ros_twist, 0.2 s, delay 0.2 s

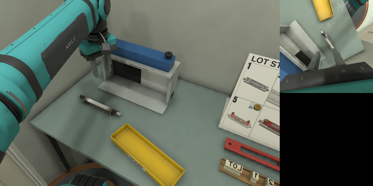R 349 40 216, -1 -1 -100, -87 50 0, 41. Camera -112 -262 627, 68 24 -69, 34 -94 2

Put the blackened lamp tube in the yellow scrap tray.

twist: {linear: {x: 0.000, y: 0.073, z: -0.163}, angular: {x: 0.00, y: 0.00, z: 0.51}}
gripper: {position: 0.041}
